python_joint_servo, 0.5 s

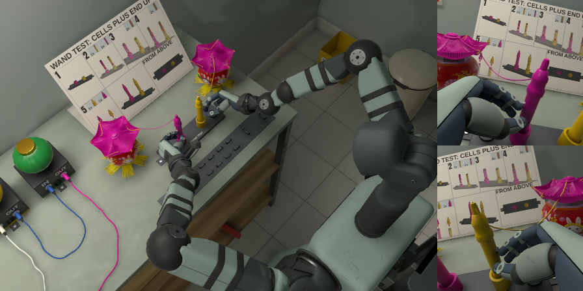R joints 122 26 32 103 -5 29 22, 630 -63 904, 35 79 -50, 91 -41 0, 9, tips 13 29 105, 20 50 105, 5 50 106, -8 34 55. L joints 120 29 37 105 0 31 20, 627 67 906, 37 -78 -50, -90 -43 0, 8, tips 13 -29 105, 20 -50 105, 5 -50 105, -8 -34 56. Torso joints 619. Base. Camera 53 430 2010, 37 -34 -87, -71 -70 -3
right.servo_j([2.127, 0.450, 0.553, 1.801, -0.084, 0.512, 0.375])
right.gripper.move(0.009)
right.move_thumb(0.013, 0.029, 0.105)
right.move_index(0.020, 0.050, 0.105)
right.move_middle(0.005, 0.050, 0.106)
right.move_ring(-0.008, 0.034, 0.055)
left.servo_j([2.103, 0.511, 0.638, 1.830, 0.002, 0.544, 0.344])
left.gripper.move(0.008)
left.move_thumb(0.013, -0.029, 0.105)
left.move_index(0.020, -0.050, 0.105)
left.move_middle(0.005, -0.050, 0.105)
left.move_ring(-0.008, -0.034, 0.056)
torso.move(0.619)
base.move(0.000, 0.000, 0.000)

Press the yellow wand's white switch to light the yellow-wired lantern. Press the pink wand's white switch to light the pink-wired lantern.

right.servo_j([2.133, 0.450, 0.555, 1.802, -0.080, 0.509, 0.379])
right.move_thumb(0.013, 0.028, 0.105)
right.move_index(0.021, 0.051, 0.105)
right.move_middle(0.006, 0.050, 0.105)
right.move_ring(-0.008, 0.034, 0.056)
left.servo_j([2.102, 0.511, 0.638, 1.830, 0.001, 0.544, 0.343])
left.gripper.move(0.009)
left.move_index(0.020, -0.051, 0.106)
left.move_ring(-0.008, -0.033, 0.055)
